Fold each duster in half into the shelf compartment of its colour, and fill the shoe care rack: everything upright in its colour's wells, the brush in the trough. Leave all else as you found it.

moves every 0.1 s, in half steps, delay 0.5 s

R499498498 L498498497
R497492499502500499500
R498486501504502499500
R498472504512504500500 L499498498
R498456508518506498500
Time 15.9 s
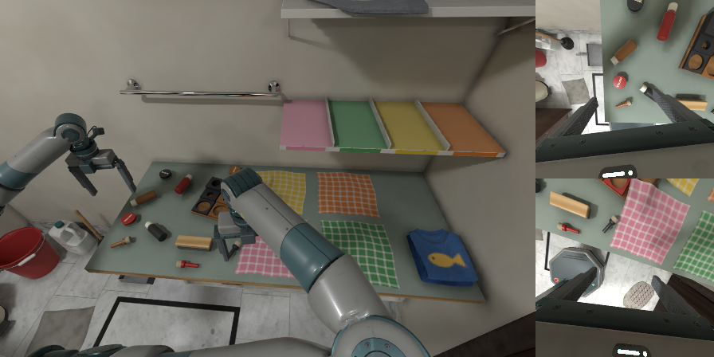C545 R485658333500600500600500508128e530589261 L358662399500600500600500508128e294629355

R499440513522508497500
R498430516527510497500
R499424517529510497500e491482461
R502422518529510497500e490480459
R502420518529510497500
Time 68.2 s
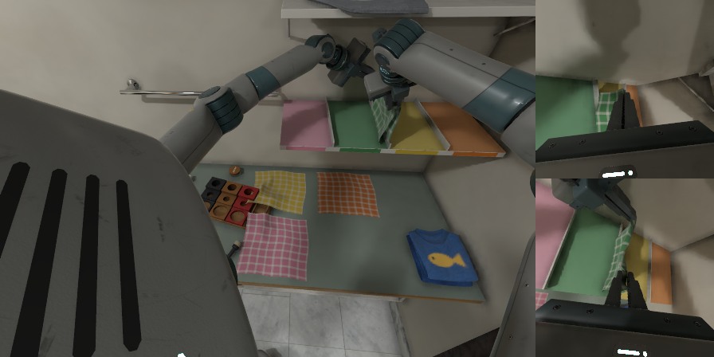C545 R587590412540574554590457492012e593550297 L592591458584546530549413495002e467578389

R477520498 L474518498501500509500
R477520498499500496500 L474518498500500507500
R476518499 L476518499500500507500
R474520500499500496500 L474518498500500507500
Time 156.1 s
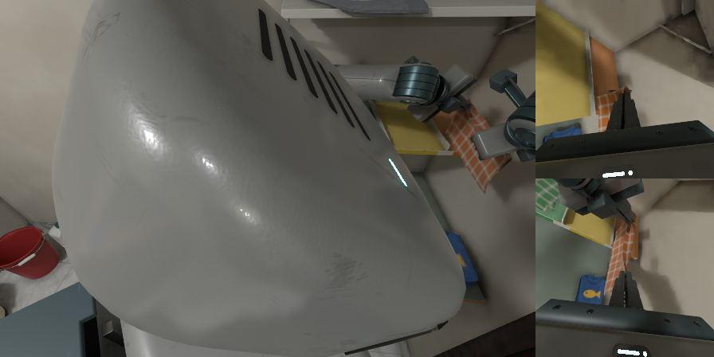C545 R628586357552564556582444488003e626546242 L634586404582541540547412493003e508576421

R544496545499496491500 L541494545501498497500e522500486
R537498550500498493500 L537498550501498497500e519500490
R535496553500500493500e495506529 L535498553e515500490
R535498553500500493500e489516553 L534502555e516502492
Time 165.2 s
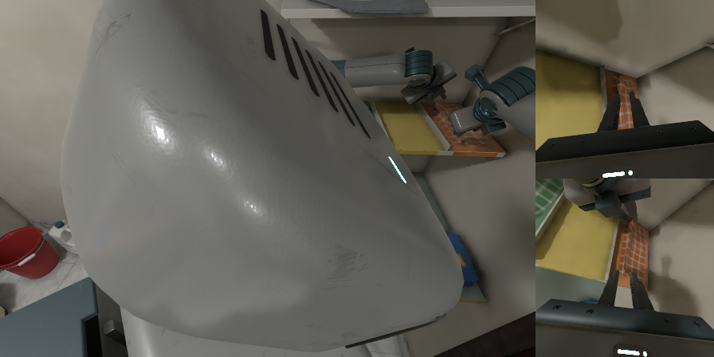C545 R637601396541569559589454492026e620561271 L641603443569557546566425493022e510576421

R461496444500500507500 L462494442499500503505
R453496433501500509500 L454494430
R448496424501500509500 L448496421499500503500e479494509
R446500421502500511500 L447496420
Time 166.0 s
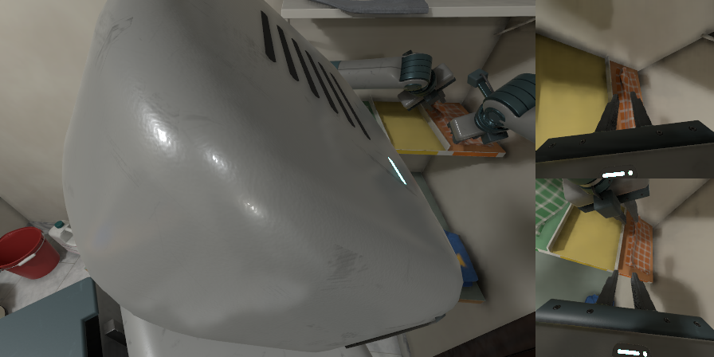C545 R628601384537571560591459492030e624559261 L633602430568558545567426494027e506575423

R434506433500500512500 L442498433500502507500e494488502
R428510445500502514500 L437506444500504512500e486484504
R419516457501506516503 L431510457502506518505
R415518470501508516500 L427514469502506521500
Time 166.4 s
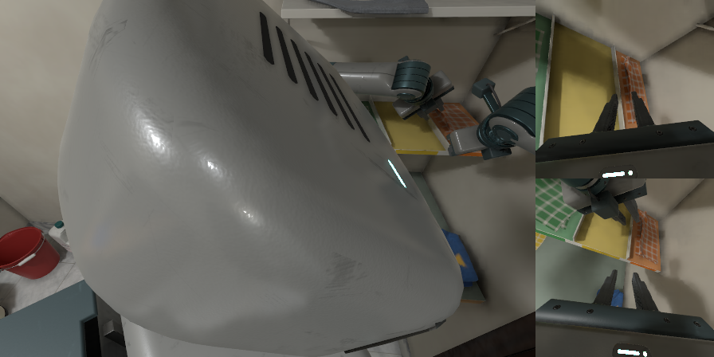C545 R619601371533572561593465491035e627560251 L624601417567559545568427493032e503574424

R411522477501508516495 L424516476503508522497
R410522480501508516500 L424516478503508522500
R409522481502508518500e495510529 L422518477503508522500
R407520479502508518500 L422518477503508522500
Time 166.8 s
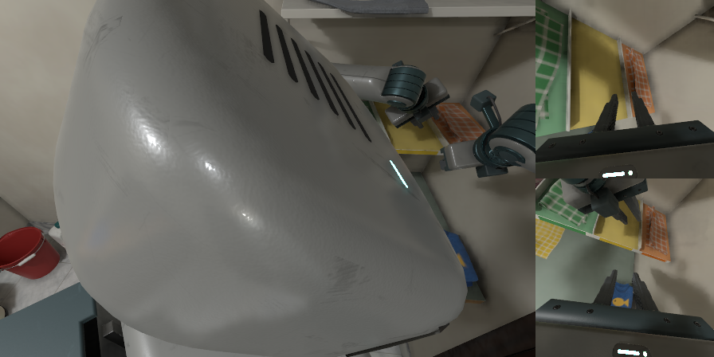C545 R608603361528574561595472489038e629560245 L613602407565562545572431491037e500572425

R410520480501506516500 L424518476504508521500
R417518480503506515500 L429516480503506519500
R434516484502506513500 L443512482501506516500e482488502
R451512487 L457508485502504513500
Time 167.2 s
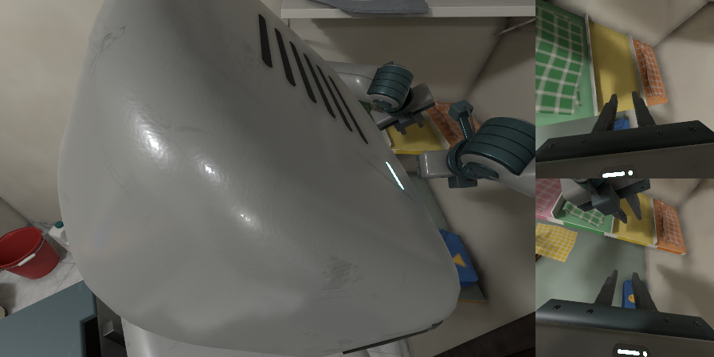C545 R592607357525576561597481484033e628562250 L600605403559569543579440487034e495570426

R469508489499502506500 L473504489
L485500491
R494500494501500502500
R498498497
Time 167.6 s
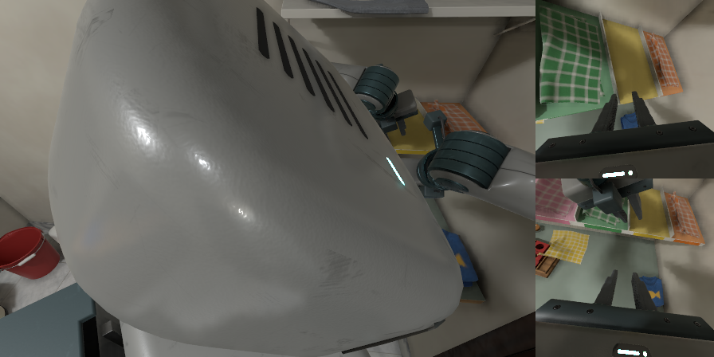C545 R578610354520577561597490480033e627563256 L588608400553574542585450482034e490569428

hold
L501498497
hold
hold
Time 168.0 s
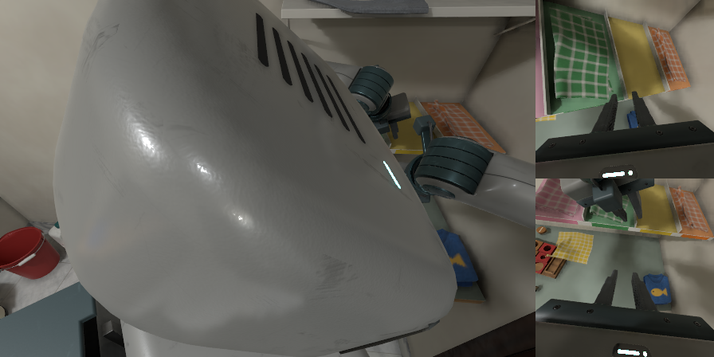C545 R575612354519577560597493479033e626564258 L585609399551576542586453481034e489567428

L501498497
L502498499
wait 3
B499500501
R498498497 B490498510
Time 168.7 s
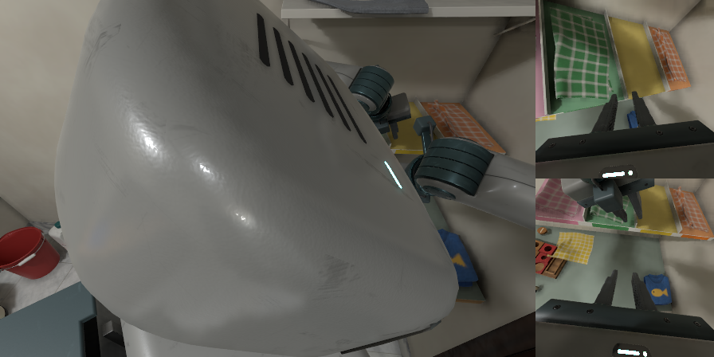C545 R575611354519577561597493479033e626564258 L585609399550576541586453481034e489568428

B476495524
B463491536
B459490541
B464492536
B478496521
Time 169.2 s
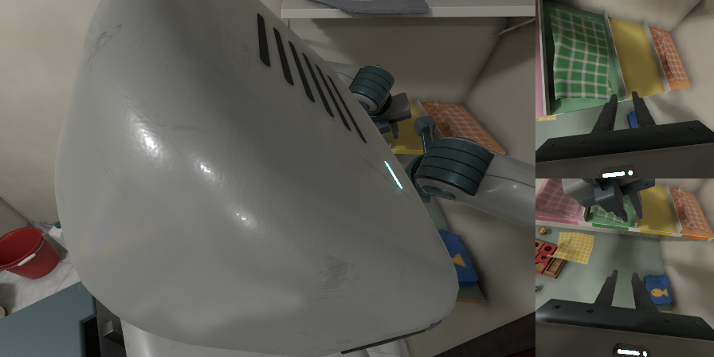C545 R574612354518577561598493479033e625564258 L585609400550576542586453481034e486568427

hold
hold
hold
hold
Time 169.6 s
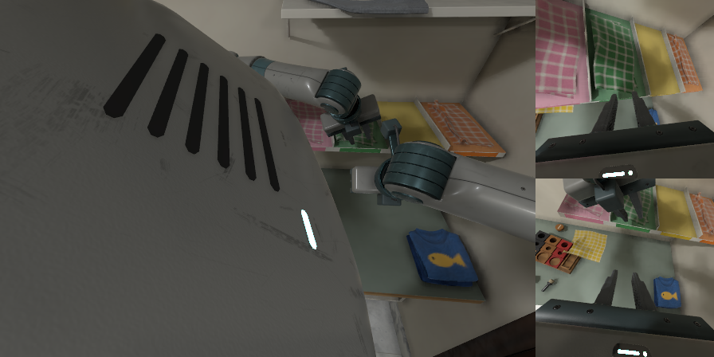C545 R551611351512577563599493490033e613564263 L557608398546575547588452491034e456567415

hold
hold
hold
hold
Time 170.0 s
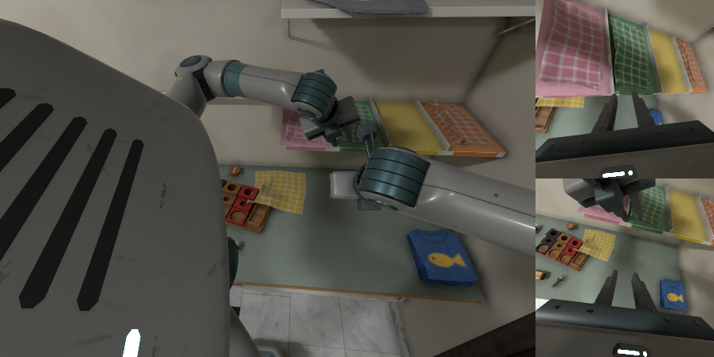C545 R549612352510577563599493492033e612565263 L554610399544576548588453493034e454568413

hold
hold
hold
L497496495500500500500
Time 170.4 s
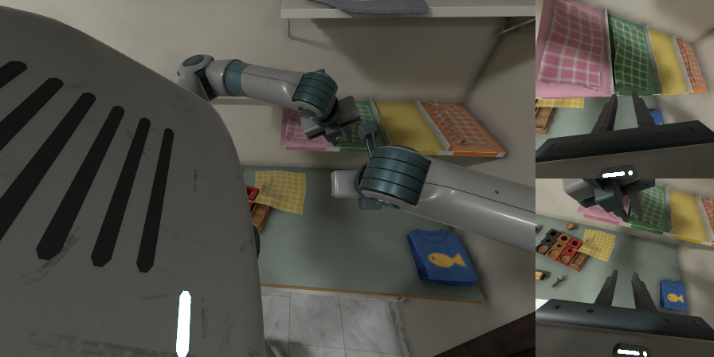C545 R547611351511577563599493492033e612564263 L552608398545575548588453493034e454568413

hold
R501504497 L501502497
R502510499e501516497 L501510497e503514501
R501520497e501524497 L501518497e503524501
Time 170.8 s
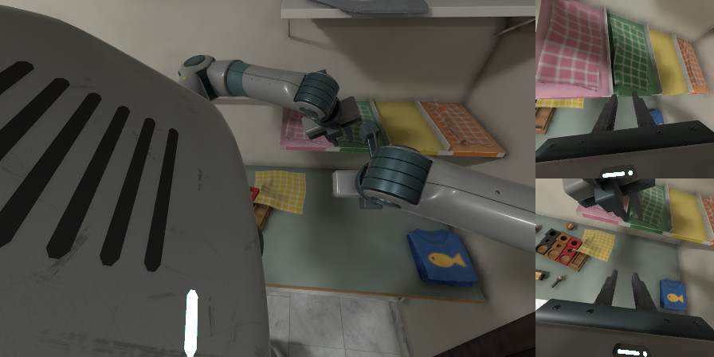C545 R548612351510577563599493492033e612564263 L553609398544576548588453493034e454568413

R499528496e501534497 L499528496e503534501
R499536496e502542499 L501536497e502540499
R499546496e502552499 L499546496e503550501
R501554497e502558499 L501554497e503556501
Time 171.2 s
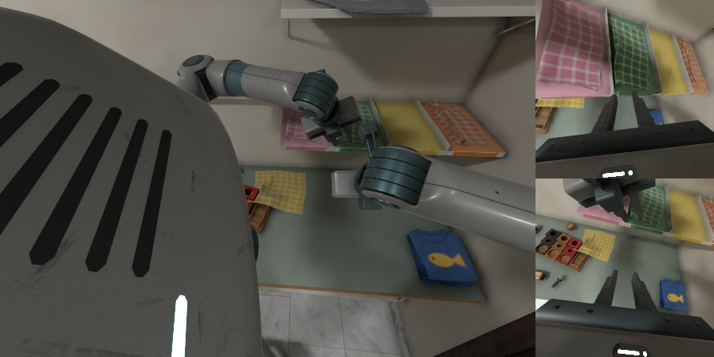C545 R548612351511577563599493492033e612565263 L553609398544576548588453493034e454568413

R501560497e502562499 L499560498e503560501
R499556498e502560499 L499556498e503556501
R498550497e502554499 L498550497e502552499
R498548497e502552499 L499546496e502552499
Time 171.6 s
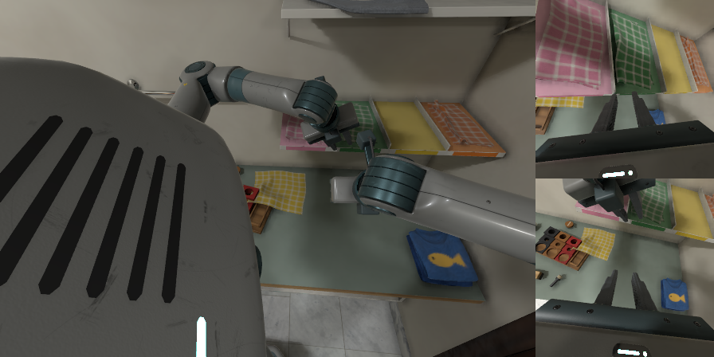C545 R548617351511577563599493492033e612571263 L553615398544576548588453493034e454574413

R499552496e501556497 L499550496e503556501
R501554497e502558499 L499552496e502556499
R501550497e501556497 L501550497e503556501
R501552497e502558499 L501554497e500558500
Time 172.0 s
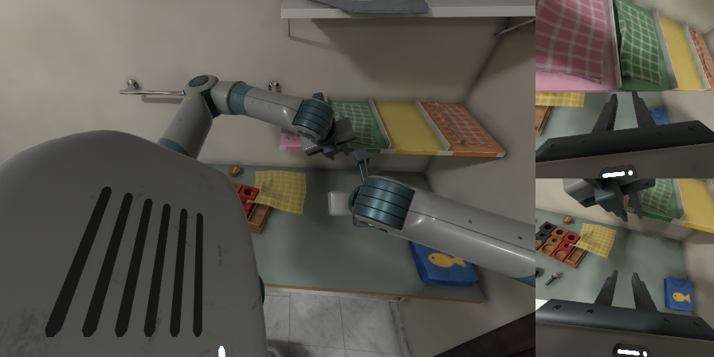C545 R548628351510577563599493492033e612581263 L553625398544576548588453493034e454584414

R499550496e502558499 L499552498e502558499
R498550497e502556499 L498550497e503554501
R499544498e502550499 L498542497e503548501
R499540498e502544499 L499538496e503542501
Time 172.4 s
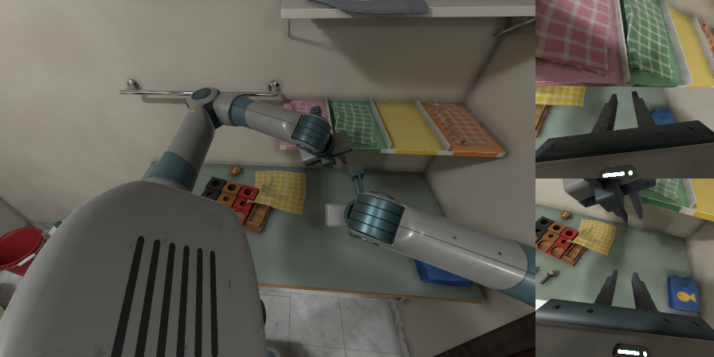C545 R548637351511577563599493492033e612590263 L553634398544576548588453493034e454593414

R501536497e501540497 L501534497e502538499
R499542496e501546497 L501540497e502546499
R501548497e501554497 L501548497e502554499
R501554497e502560499 L501554497e502558499
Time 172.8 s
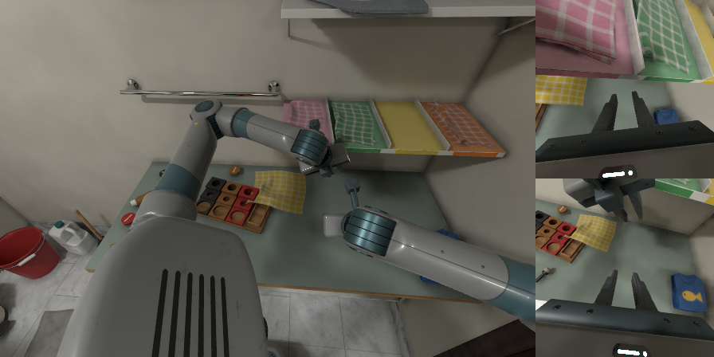C545 R548646351510577563599493492033e612599263 L553643398544576548588453493034e454602414

R499552498e502558499 L501552497e503556501
R498550497e502554499 L499548498e503552501
R498542497e502548499 L498542497e503548501
R499538496e501544497 L498538497e502544499
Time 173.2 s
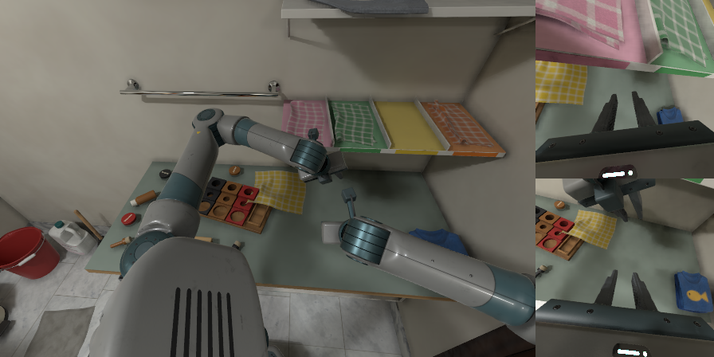C545 R548653351511577563599493492033e612607263 L553650398544576548588453493034e454610413

R501544497e501550497 L499546496e502548499
R501550497e501554497 L501550497e502554499
R501556497e502560499 L501554497e500560500
R499552498e502558499 L499550498e503556501
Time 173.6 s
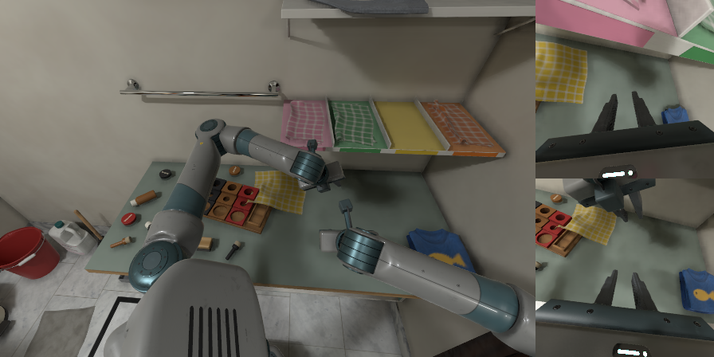C545 R548662351510577563599493492033e612615263 L553660398544576548588453493034e454618414

R499546498e502552499 L499546498e503550501
R499540498e502544499 L499540498e502544499
R501540497e501546497 L501540497e502544499
R501546497e501552497 L501546497e502550499
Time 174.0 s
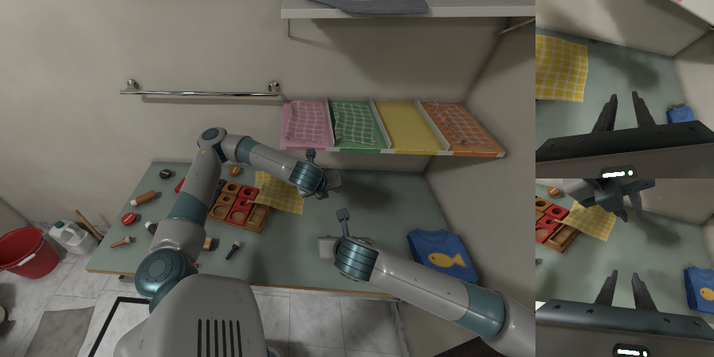C545 R548670351511577563599493492033e612624263 L553668398544576548588453493034e454627413

R501552497e501558497 L501550497e503556501
R499552498e502556499 L501550497e503556501
R498546497e502550499 L498544497e502550499
R498536497e501544497 L498536497e502544499
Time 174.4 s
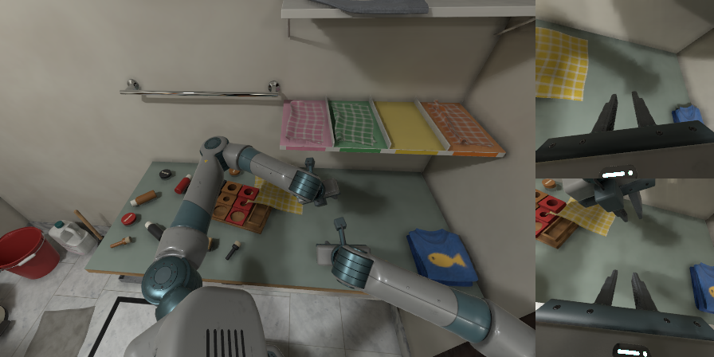C545 R548679351510577563599493492033e612632263 L553676398544576548588453493034e454635414

R499526496 L498526497e502536499
R501516497 L501516497
hold
L501502497
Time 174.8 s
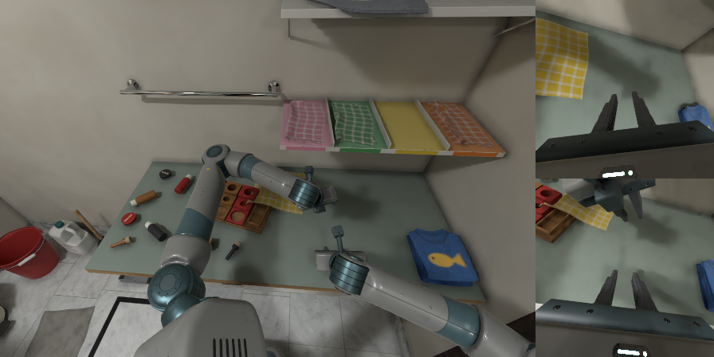C545 R548687351510577563599493492033e612641263 L553685398544576548588453493034e454644413

hold
hold
hold
R495502503 L495502503501500502500
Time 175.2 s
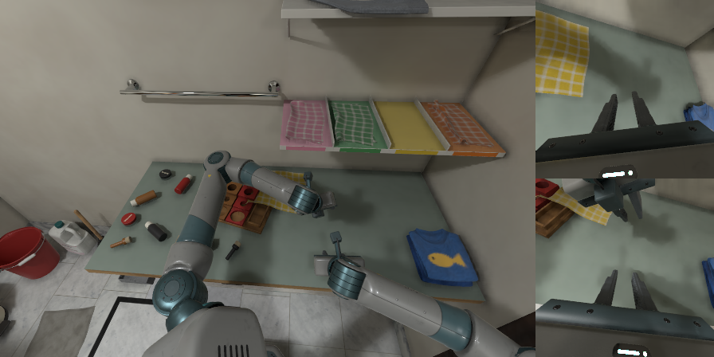C545 R548692351511577563599493492033e612645263 L553689398544576548588453493034e454648413

R489502509501500502500 L491506511502500503500
R478506522499500503500 L484512520502500506500
R470506531501500504500 L477518527502500511500
R464508540501502504500 L471520536502502513500
R462510544502502506500 L468522543501502516500
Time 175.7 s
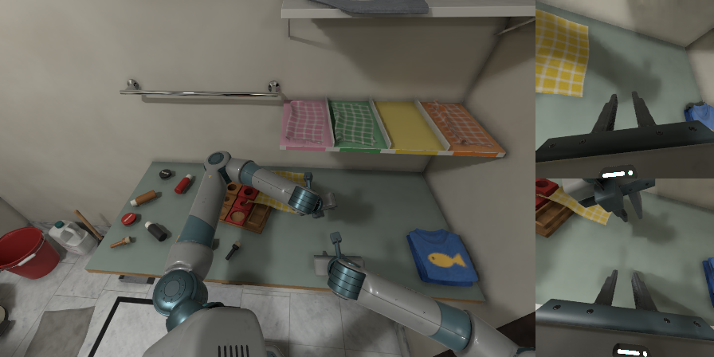C545 R548692351510577563599493492033e612645263 L553690398544576548588453493034e454648413

R461512547502502506500 L466524546501502516500
R461514550502500506500 L466524546501500516500
R464514550502500506500 L468522550503500515500e471504503
R469512554 L472516552503500512500e472502501
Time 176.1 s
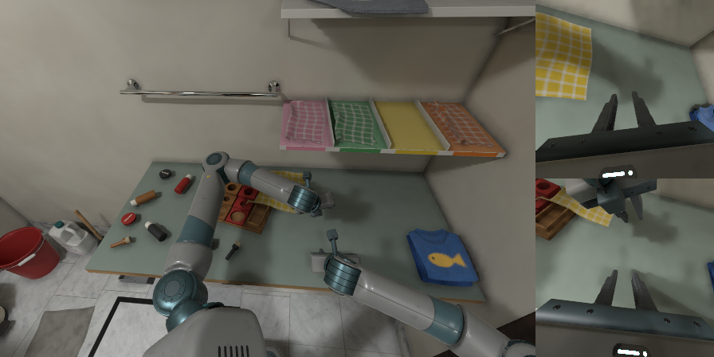C545 R545693355509577563600495492033e609647269 L550692402541577548590457492034e451650414

R474508558 L478510558502500511500e472500501
R477504560 L480506561501500509500
R480504561 L483504561503500508500
R485502560e466504539 L485504560503500508500
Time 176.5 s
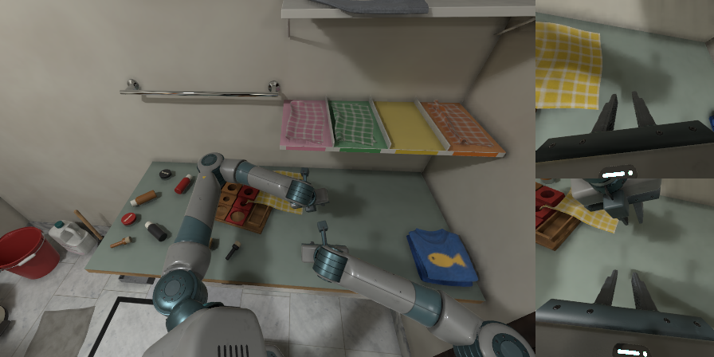C545 R538696364507578563600498491033e604650277 L544697410534581548594466491034e445651414

R485504560e467502536 L485504560503500508500
R483504561 L485502560502500506500
R483506561 L483504561500500507500
R484504563 L483502561500500507500
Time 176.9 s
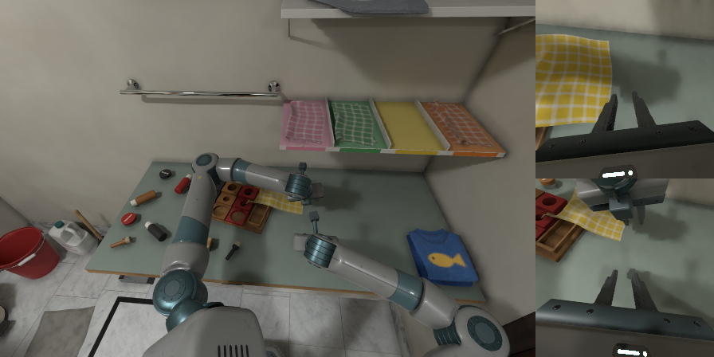C545 R533697374506578563600500491033e598651285 L540699420529582549595472491034e441651414

R483504561 L483504561503500508500
R483506561 L485504560503500508500
R482506560 L485504560503500508500e497496499
R482504560 L486504559502500506500
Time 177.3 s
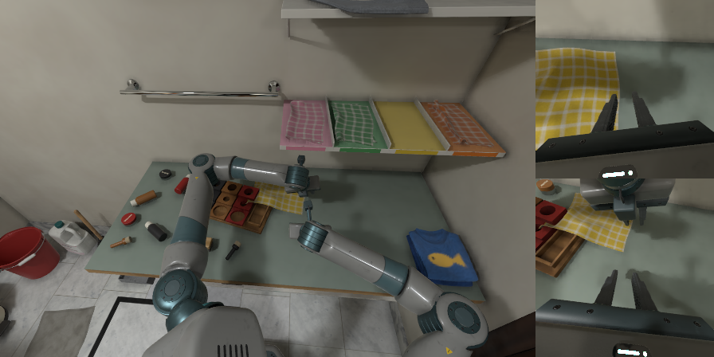C545 R531699385506578563600500491033e592651291 L538700431525583550597476490034e438652414

R484504559 L485504558502500506500
R484506559 L484506556503500508500
R486510555e459510529 L484508551502500513500
R489514548e461510528 L486510545502500518500
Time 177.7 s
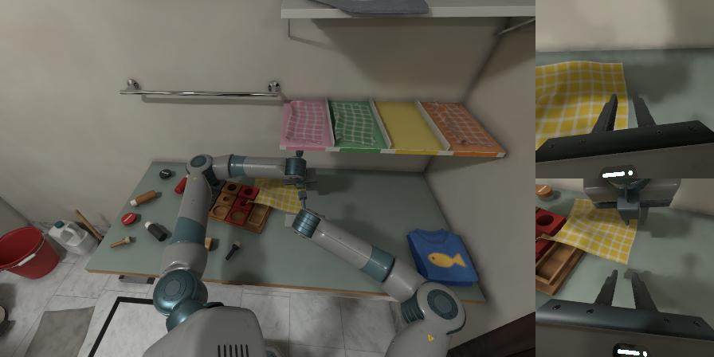C545 R528700396506578563600500491033e585653298 L535701442521584550598481490034e436652414

R494514538e470508520 L489510538502500518500
R494514530 L492510532504500517500
R497512524 L492508524503498515500
R495508518 L495504518502498511500
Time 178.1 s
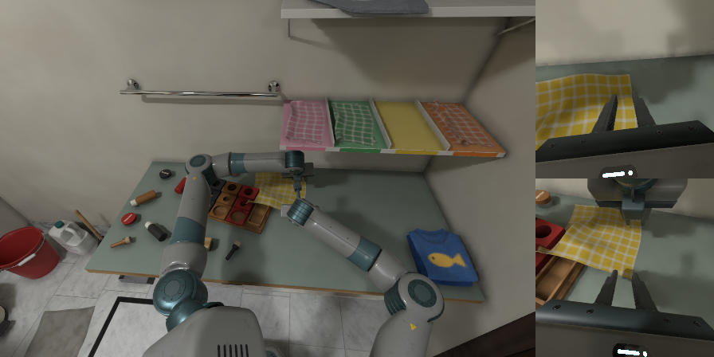C545 R525702407506578563600500491033e578654303 L532703453518585550598485490034e436652414

R498504508 L497502509502500506500
hold
hold
hold
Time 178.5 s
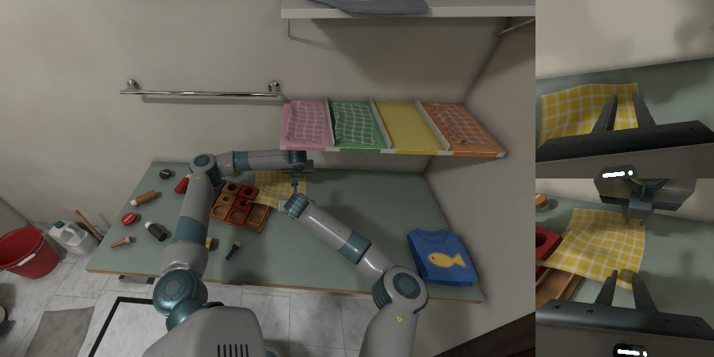C545 R524705414506578563600500491033e573656306 L531705460509586551599496490034e441652414

hold
hold
hold
R500498500
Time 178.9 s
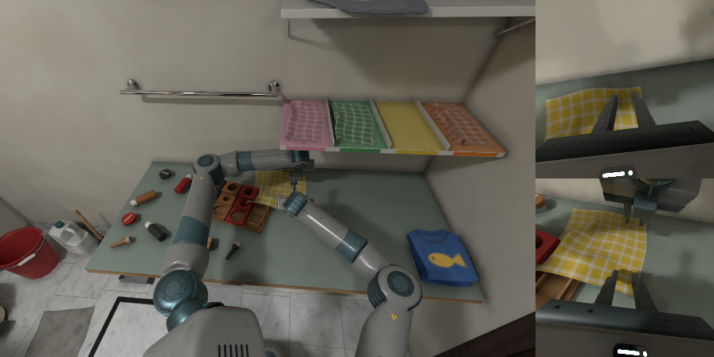C545 R523706416506577563600500491033e572656307 L530706462505586551600500490034e443652414

hold
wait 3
R501500497 L501500497
R501502497 L501502497
R501506497 L499506496
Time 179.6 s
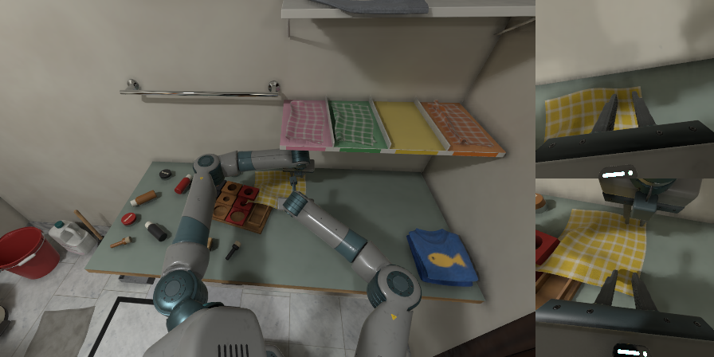C545 R523706417506577563600500491033e572656307 L530706462506586551600500490034e443652414

R499506498 L498506497
R499506498 L498506497
R499508498 L499508498
R503508498 L502508496
R508506497498500501500 L507506496
R511506498 L509506496
